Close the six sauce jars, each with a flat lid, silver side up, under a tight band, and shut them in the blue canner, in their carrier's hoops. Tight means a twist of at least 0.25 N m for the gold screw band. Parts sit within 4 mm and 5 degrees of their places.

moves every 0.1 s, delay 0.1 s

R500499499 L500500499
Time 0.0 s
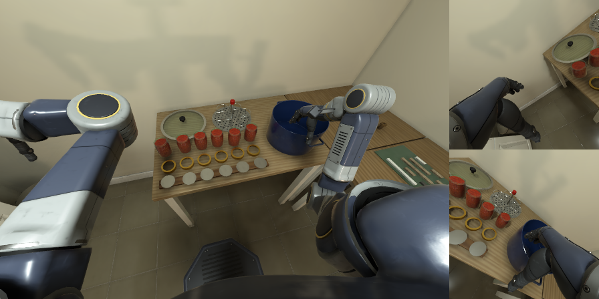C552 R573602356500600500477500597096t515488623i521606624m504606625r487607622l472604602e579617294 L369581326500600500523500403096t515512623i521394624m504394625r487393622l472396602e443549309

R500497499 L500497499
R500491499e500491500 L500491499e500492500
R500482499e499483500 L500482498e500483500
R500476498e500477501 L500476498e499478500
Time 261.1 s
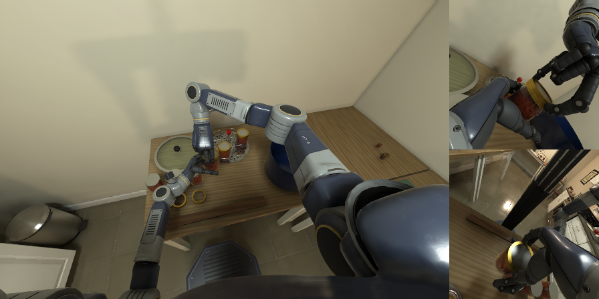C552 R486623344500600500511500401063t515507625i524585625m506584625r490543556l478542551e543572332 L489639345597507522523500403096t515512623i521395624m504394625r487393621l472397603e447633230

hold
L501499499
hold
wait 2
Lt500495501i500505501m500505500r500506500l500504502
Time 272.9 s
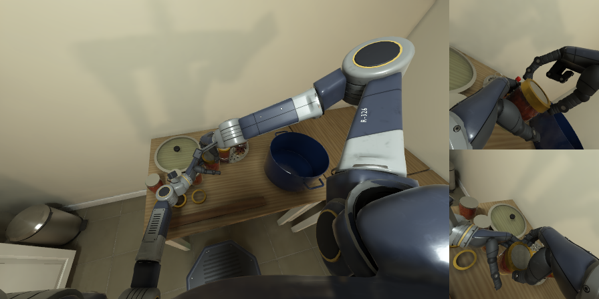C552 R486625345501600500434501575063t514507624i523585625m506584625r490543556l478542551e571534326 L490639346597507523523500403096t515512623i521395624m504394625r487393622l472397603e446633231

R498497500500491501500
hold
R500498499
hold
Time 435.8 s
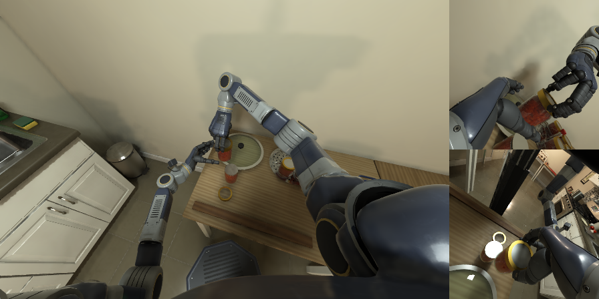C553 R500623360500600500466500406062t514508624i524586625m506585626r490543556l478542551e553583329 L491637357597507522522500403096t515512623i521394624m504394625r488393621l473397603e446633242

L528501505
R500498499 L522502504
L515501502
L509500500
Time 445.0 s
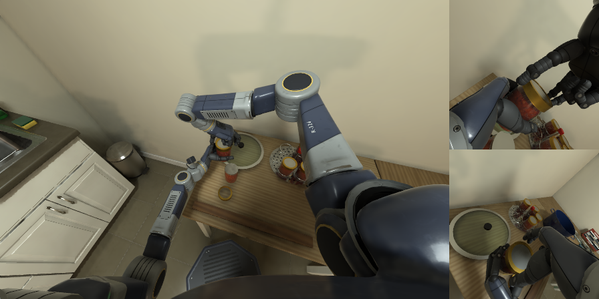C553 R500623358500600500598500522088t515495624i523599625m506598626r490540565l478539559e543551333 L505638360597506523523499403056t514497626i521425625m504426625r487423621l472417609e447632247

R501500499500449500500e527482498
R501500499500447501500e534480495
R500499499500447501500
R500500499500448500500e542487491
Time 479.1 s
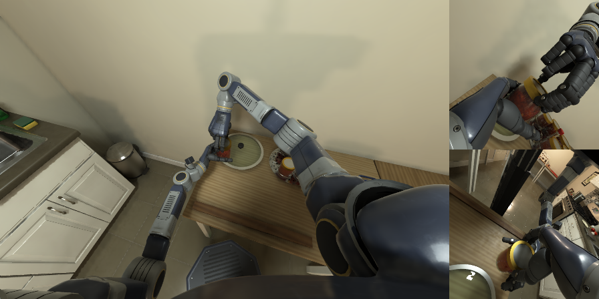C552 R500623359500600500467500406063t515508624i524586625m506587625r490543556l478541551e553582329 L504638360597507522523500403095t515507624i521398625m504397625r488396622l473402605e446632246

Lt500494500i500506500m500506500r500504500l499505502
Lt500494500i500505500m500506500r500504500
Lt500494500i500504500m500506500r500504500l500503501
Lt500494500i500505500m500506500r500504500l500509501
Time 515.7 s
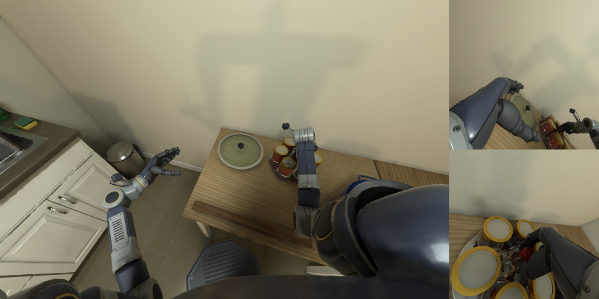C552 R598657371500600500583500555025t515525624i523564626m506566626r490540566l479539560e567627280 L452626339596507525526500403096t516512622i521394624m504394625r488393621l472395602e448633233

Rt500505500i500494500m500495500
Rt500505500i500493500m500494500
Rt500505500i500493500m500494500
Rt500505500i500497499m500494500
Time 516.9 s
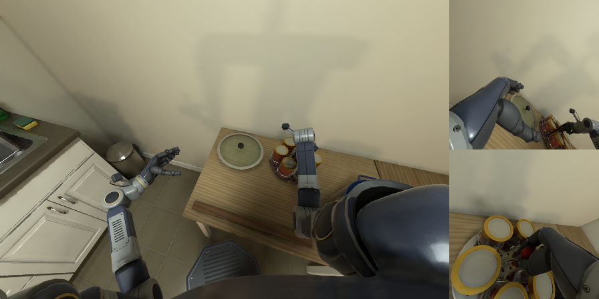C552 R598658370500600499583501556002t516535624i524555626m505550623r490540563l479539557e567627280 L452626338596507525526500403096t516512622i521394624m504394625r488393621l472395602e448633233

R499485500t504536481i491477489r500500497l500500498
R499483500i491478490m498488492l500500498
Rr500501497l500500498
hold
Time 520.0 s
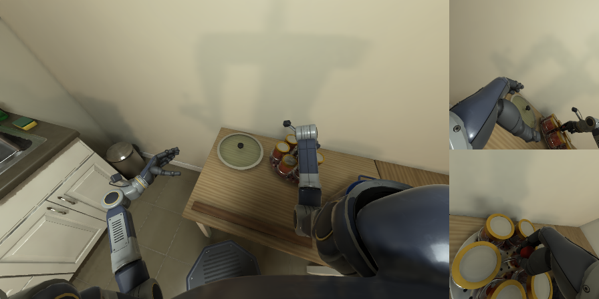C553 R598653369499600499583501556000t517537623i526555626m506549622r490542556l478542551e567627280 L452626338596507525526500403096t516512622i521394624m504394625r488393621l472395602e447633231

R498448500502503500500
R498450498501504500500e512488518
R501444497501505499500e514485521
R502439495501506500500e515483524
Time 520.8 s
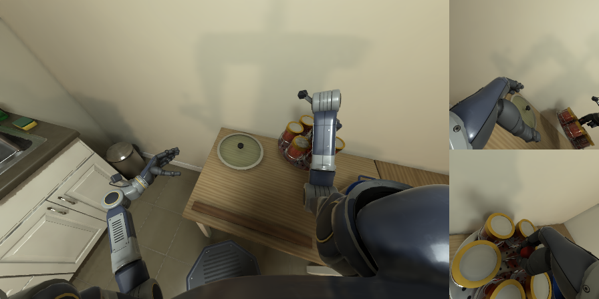C553 R601616365500600499590501544000t518537623i526555626m506549622r490542556l478542551e576616295 L452627338596507525526500403096t516512622i521394624m504394625r488393621l472395602e447633231

R526470458500507499500e513501491
R527479456500507500500e503507490
R526486455501506500500e492512491
R523488456501506500500e492512491
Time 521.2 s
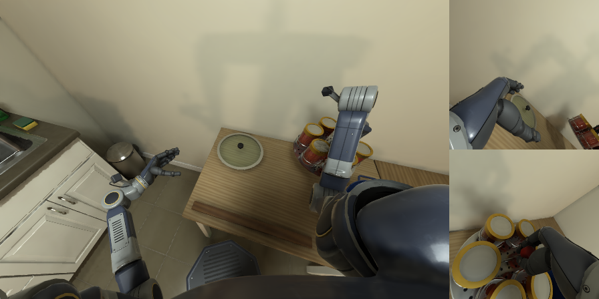C553 R613608347500600500594501534000t518537623i526555626m506549622r490542556l478542551e577618291 L452627338596507525525500403096t516512622i521394624m504394625r488393621l472395602e447633232

R523487456500506500500e498508491
R525485457500506499500e505505490
R526486457501506499500e509504489
R527487457501506500500e511504489
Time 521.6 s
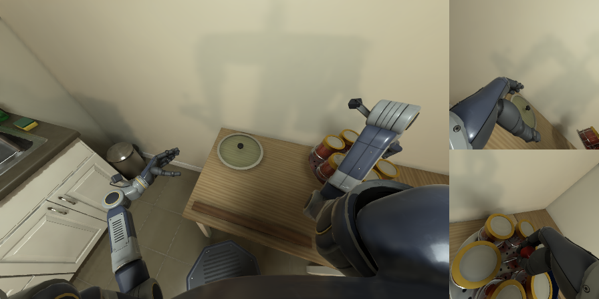C553 R623608330500600499597500526000t518537623i526555626m506549622r490542556l478542551e577621287 L452627338596507525526500403096t516512622i521394624m504394625r488393621l472395602e447633232

R527487456500506500500e512503489
R526486456500506499500e513502490
R525486458501506499500e513501491
R525486460501506500500e513500491
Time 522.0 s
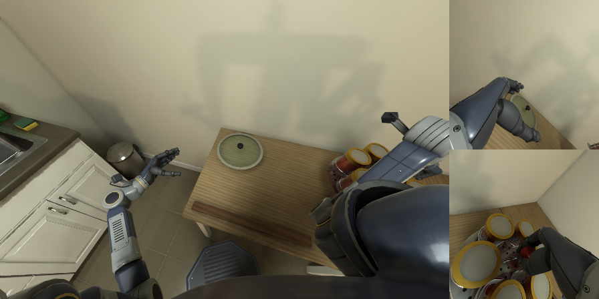C553 R636607312500600500599500516000t518537623i526555626m506549622r490542556l478542551e580621281 L452627338596507525526500403096t516512622i521394624m504394625r488393621l472395602e446633232

R523487464500505500500e513499493
R520487468500504499500e512499494
R516488473501504499500e510500495
R513489476501503499500e508500495
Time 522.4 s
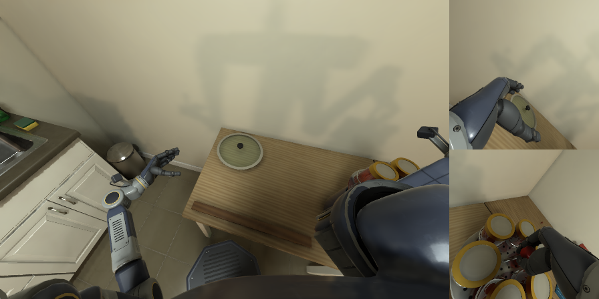C552 R647607296499600499600501509000t518537623i526555626m506549622r490542556l478542551e584621277 L451627338596507525526500403096t516512622i521394624m504394625r488393621l472395602e446633233

R508494482e504503495
R505497488e500505496
R501497494e498505498
R499493498e499503500
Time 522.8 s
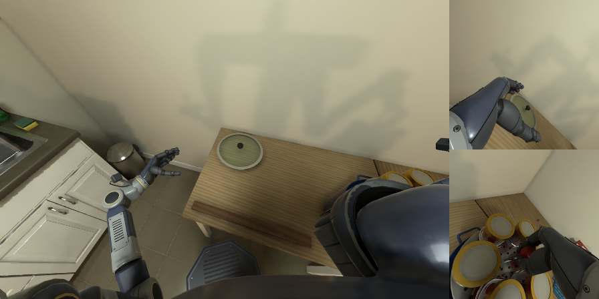C552 R652609288500600500600500506000t518537623i526555626m506549622r490542556l478542551e584621274 L451627338596507525526500403096t516512622i521394624m504394625r488393621l472395602e446633233

R498491499e501502501
Re501501502
R499488498
hold
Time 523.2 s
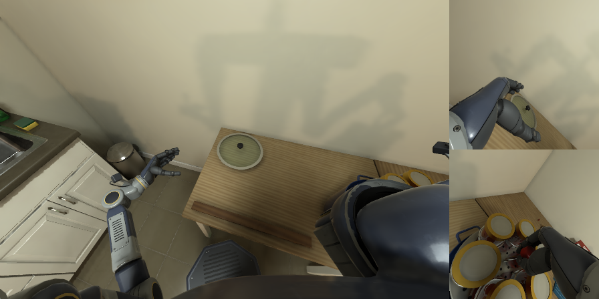C552 R652611288500600500600500506000t518537623i526555626m506549622r490542556l478542551e583622273 L451627338596507525526500403096t516512622i521394624m504394625r488393621l472395602e446633233

R499487498501501499500
R498488498
hold
hold
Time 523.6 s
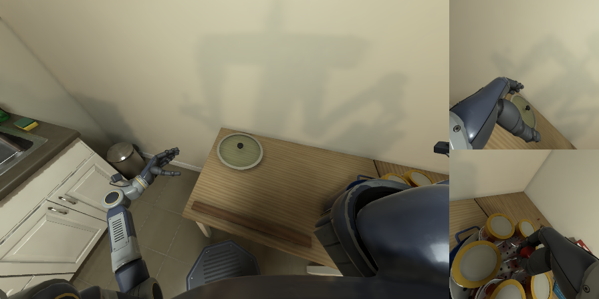C552 R652611288499600500600501505000t518537623i526555626m506549622r490542556l478542551e583622274 L451627338596507525526500403096t516512622i521394624m504394625r488393621l472395602e446633233

hold
R498487498
R498486498
R497484498
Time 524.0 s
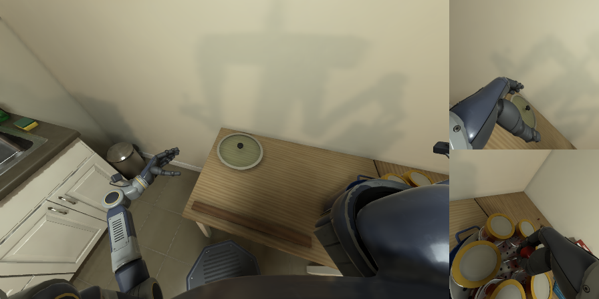C552 R652612288499600499600501505000t518537623i526555626m506549622r490542556l478542551e583622274 L451627338596507525526500403096t516512622i521394624m504394625r488393621l472395602e446633233

hold
hold
hold
hold
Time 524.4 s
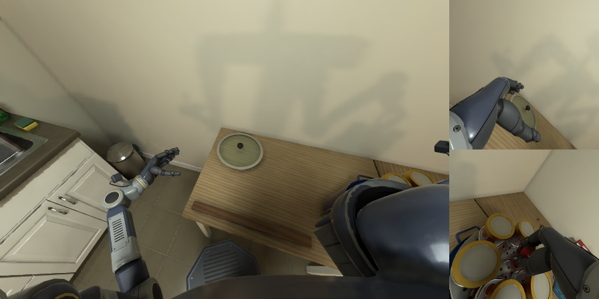C552 R652611288499600500600501505000t518537623i526555626m506549622r490542556l478542551e584622274 L451627338596507525526500403096t516512622i521394624m504394625r488393621l472395602e446633233

hold
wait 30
R496488498
R495489499
R492491501
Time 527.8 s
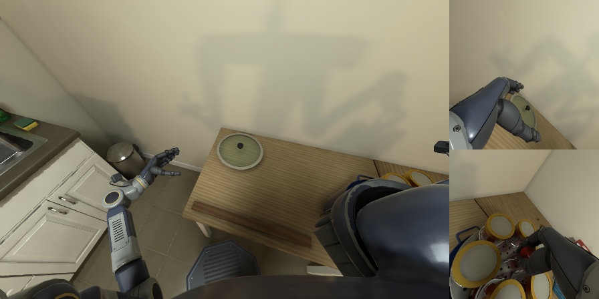C552 R651611288500600500600501505000t518537623i526555626m506549622r490542556l478542551e583622274 L451627338596507525526500403096t516512622i521394624m504394625r488393621l472395602e446633233

R490493502501499499500
R491499502
R493505500501499499500
R496510499501498499500
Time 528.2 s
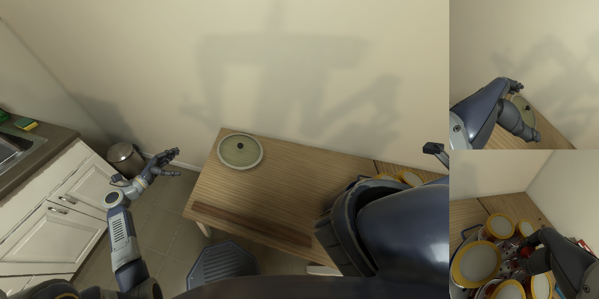C552 R649614290500600500600500506000t518537623i526555626m506549622r490542556l478542551e580624273 L451627338596507525526500403096t516512622i521394624m504394625r488393621l472395602e446633233

R498513498501498499500
R498517498501498499500
R498520499501497499500
R497520499501497499500
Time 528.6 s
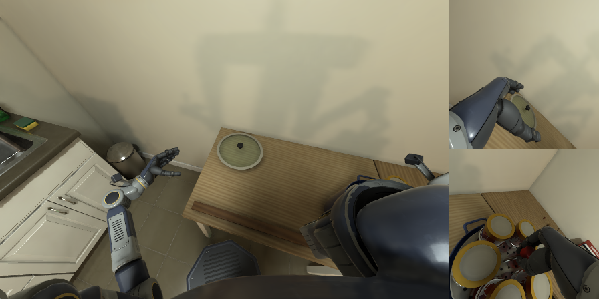C552 R648626290499600500600501510000t518537623i526555626m506549622r490542556l478542551e571628270 L452627338596507525526500403096t516512622i521394624m504394625r488393621l472395602e446633233

R498520499501498499500
R499518498
R499515498501499498500
R499512498
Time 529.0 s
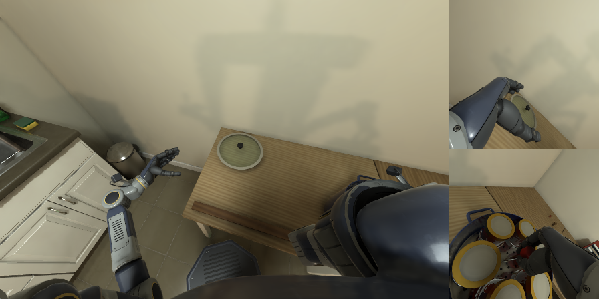C552 R648640290499600499599501512000t518537623i526555626m506549622r490542556l478542551e562631266 L452627338596507525526500403096t516512622i521394624m504394625r488393621l472395602e446633233

R499510498
R499508499
R499506499
R499503500500500498500
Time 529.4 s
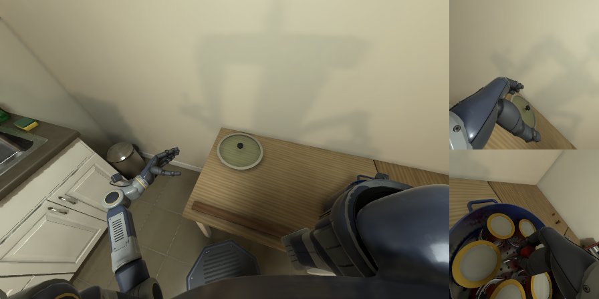C552 R648651290499600499599501513000t518537623i526555626m506549622r490542556l478542551e556632263 L452627338596507525526500403096t516512622i521394624m504394625r488393621l472395602e446633233

R499500501499500498500
R498497501
R498494501500500498500
R499492500500500498500
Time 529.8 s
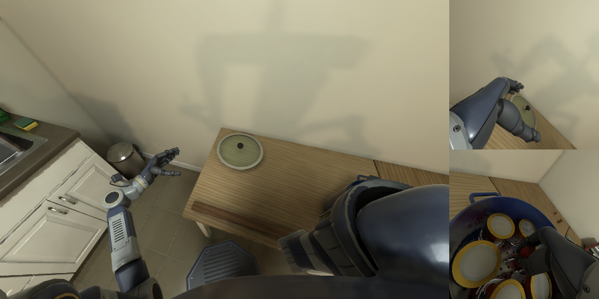C552 R648656291500600498599501513000t518537623i526555626m506549622r490542556l478542551e553633262 L452627338596507525526500403096t516512622i521394624m504394625r488393621l472395602e446633233

R499491499
hold
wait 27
Rt502533483i493479491m499489494r500501500
R499497498500500499500t501517493i496489496m499495497
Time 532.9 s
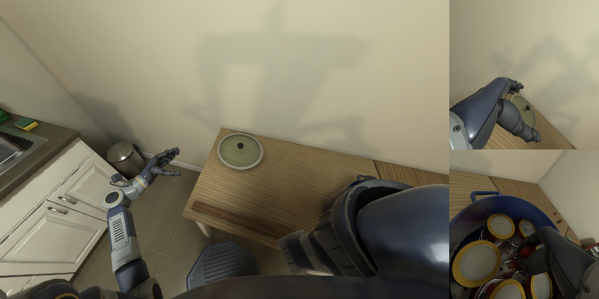C552 R648657291501600497599500513000t518537623i526555626m506549622r490542556l478542551e553633262 L452627338596507525526500403096t516512622i521394624m504394625r488393621l472395602e447633233

Rt500499500i500499500m501500500r500499500
Rt501498500i500502500m501502500r500499500
Rt500497500i500502499m501503500
Rt500498499i499502499m500503499
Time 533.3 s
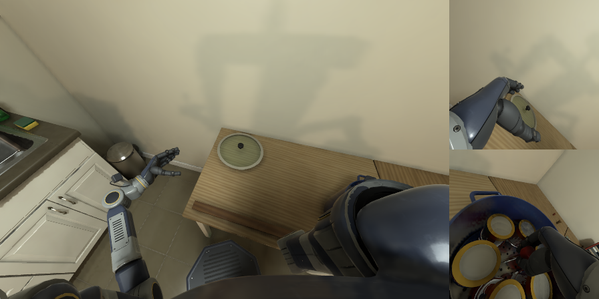C552 R649657291502600496599498513005t518534624i527558627m506550623r490542556l478542551e554633263 L452627339596507526526500403096t516512622i521394624m504394625r488393621l472395602e447633233

Rt499493500i499510499m501511501r500499502l500499502
Rt497482501i500517499m500520502r500499503l500499503
Rt497476501i498522499m500534501r500499507l501498506
Ri498519499m500525501l500500504
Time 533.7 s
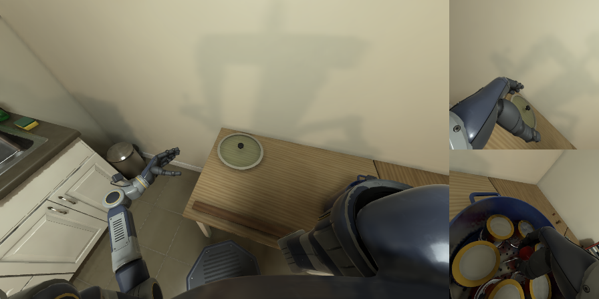C552 R649656292502600497599498513024t517526624i526568626m507562623r490541558l478541552e555633263 L452627339596507525526500403096t516512622i521394624m504394625r488393621l472395602e448633233

Rt499491500i498511500m500513501r500500504l500500502
Ri499504500m500501501r500500502l500500502
R499500499r500500502
Rr500500502
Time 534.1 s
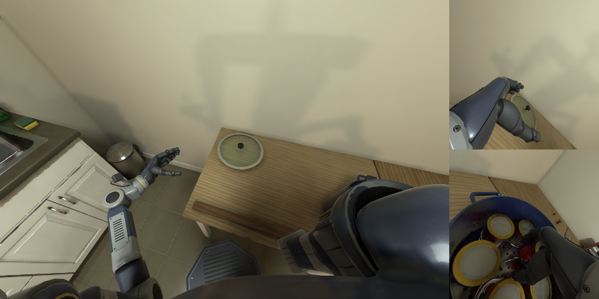C552 R649656291502600497599499513063t515508624i524586625m507586625r490540564l478540557e554633263 L452627339596507525526500403096t516512622i521394624m504394625r488393621l472395602e448633233

Rl500500501
Rr500500501
hold
R499495499l501500501
R499488499l501499501
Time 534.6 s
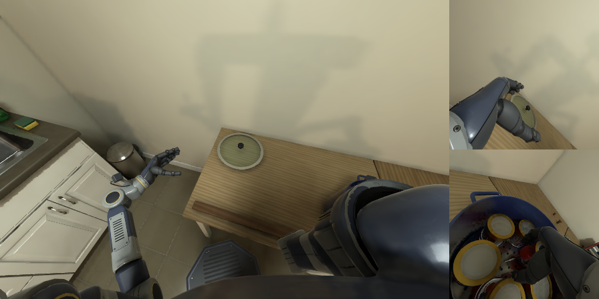C552 R649657291501600496599499513063t515508624i524586625m507585625r490540566l478540558e554633263 L452627339596507525526500403096t516512622i521394624m504394625r488393621l472395602e448633233

R499477499
R499467498
R494458502
R487452509500499500500
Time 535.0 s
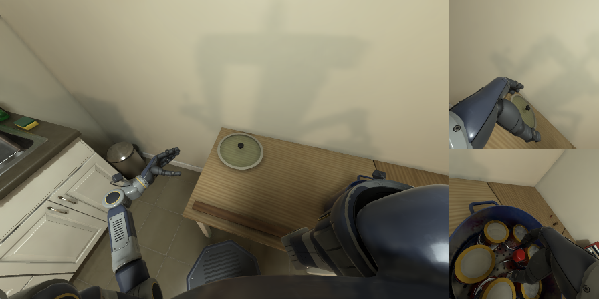C552 R648645291502600497599499513063t515508624i524586625m507585625r490540566l479539559e558632264 L452627339596507525526500403096t516512622i521394624m504394625r488393621l472395602e448633233

R474464520500497501500e510500505
R460488532500495501500
R452504538500494501500
R450508540501494500500
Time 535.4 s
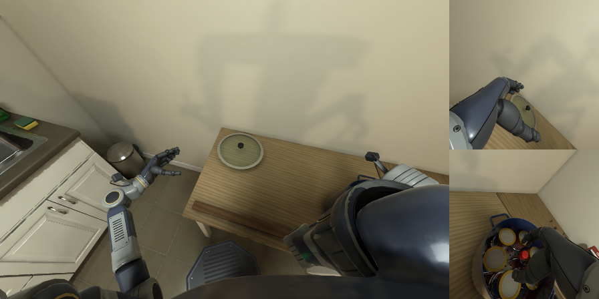C552 R635634303502600497598499518063t515508624i524586625m507585625r490540566l479539559e560632266 L452627339596507525526500403096t516512622i521394624m504394625r488393621l472395602e448633233

R451508540501494500500
R452508541501494501500
R452508541500494501500
R451508540500494501500
